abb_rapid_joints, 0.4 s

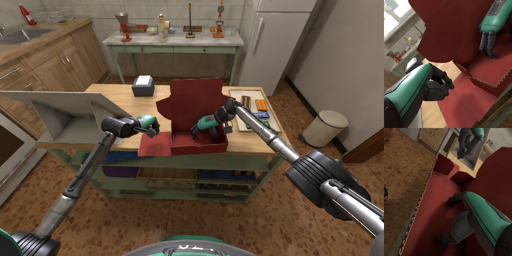R joints 50 13 -47 53 74 -66 -65, 548 -38 836, 0 1 -100, 14 99 1, 79, tips 15 -2 124, 24 94 126, 7 92 124, -10 41 65, -21 39 59. L joints 10 26 -14 107 25 -60 7, 515 184 898, 16 -9 -98, -95 24 -17, 0, tips 16 -62 115, 23 -51 123, 5 -41 117, -10 -40 62, -21 -40 56. Torso joints 338. Base. Head 2 45. Camera 96 2 1394, 68 3 -73, 4 -100 0
T_ROB_R: MoveAbsJ [50.0,13.1,-47.0,52.5,74.1,-66.4,-65.0], vmax, fine, tool0;
T_ROB_R: g_MoveTo 79.4;
T_ROB_R: Set_thumb [14.8,-1.6,124.0];
T_ROB_R: Set_index [24.0,93.6,125.9];
T_ROB_R: Set_middle [6.8,92.1,124.2];
T_ROB_R: Set_ring [-9.7,40.7,65.0];
T_ROB_R: Set_little [-21.2,38.9,58.7];
T_ROB_L: MoveAbsJ [9.9,25.8,-13.8,107.3,25.4,-59.8,7.3], vmax, fine, tool0;
T_ROB_L: g_MoveTo 0.0;
T_ROB_L: Set_thumb [16.0,-61.7,114.8];
T_ROB_L: Set_index [23.4,-50.8,122.9];
T_ROB_L: Set_middle [5.0,-40.5,117.1];
T_ROB_L: Set_ring [-10.0,-40.1,62.4];
T_ROB_L: Set_little [-20.8,-39.6,56.3];
Set_torso [337.6];
Set_base [0.0,0.0,0.0];
Set_head [2.2,45.0];

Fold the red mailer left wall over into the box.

T_ROB_R: MoveAbsJ [50.1,12.0,-47.6,49.2,73.5,-65.6,-66.4], vmax, fine, tool0;
T_ROB_R: g_MoveTo 77.4;
T_ROB_R: Set_thumb [15.4,1.3,124.8];
T_ROB_R: Set_index [23.8,93.0,126.1];
T_ROB_R: Set_middle [6.4,93.4,125.0];
T_ROB_R: Set_little [-21.0,38.9,58.8];
T_ROB_L: MoveAbsJ [-11.5,39.4,-0.1,114.3,61.6,-41.6,-19.8], vmax, fine, tool0;
T_ROB_L: g_MoveTo 52.4;
T_ROB_L: Set_thumb [15.0,-12.0,123.7];
T_ROB_L: Set_index [24.2,-80.7,125.1];
T_ROB_L: Set_middle [6.0,-81.3,124.9];
T_ROB_L: Set_ring [-9.8,-41.2,65.5];
T_ROB_L: Set_little [-21.1,-39.6,59.2];
Set_head [2.0,44.9];
